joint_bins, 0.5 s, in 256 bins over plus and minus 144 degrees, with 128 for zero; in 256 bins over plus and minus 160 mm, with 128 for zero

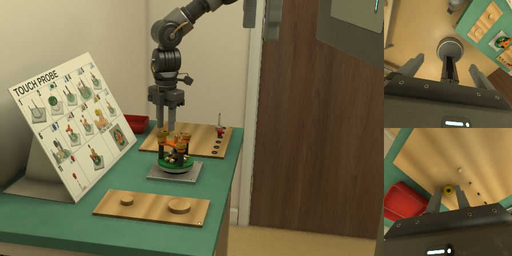R joints 63 64 -103 75 -51 -2 61, 417 -577 29, 0 0 -100, -65 76 0, 34. L joints 128 22 -96 132 -70 31 -156, 365 128 452, 0 0 -100, 0 -100 0, 110. Torso joints 928. Camera 638 967 592, -18 -92 -34, -98 18 3

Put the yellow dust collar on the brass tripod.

127 127 128 127 129 128 128 79 128 128 128 128 128 128 128 255 128
